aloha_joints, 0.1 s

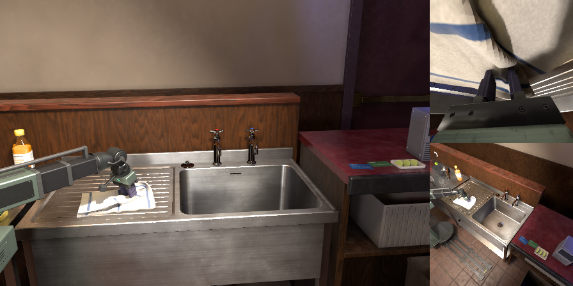R joints 45 89 90 2 -73 -7, 503 -441 305, 24 -18 -95, 62 79 0, 26. Torso joints 627. Base. Camera -963 -677 966, 95 -8 -30, -9 -100 -1
[0.783, 0.089, 0.090, 0.038, -1.271, -0.123, 0.27, 0.627, 0.000, 0.000, 0.000]

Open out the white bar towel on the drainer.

[0.781, 0.089, 0.090, 0.038, -1.269, -0.122, 0.27, 0.627, 0.000, 0.000, 0.000]
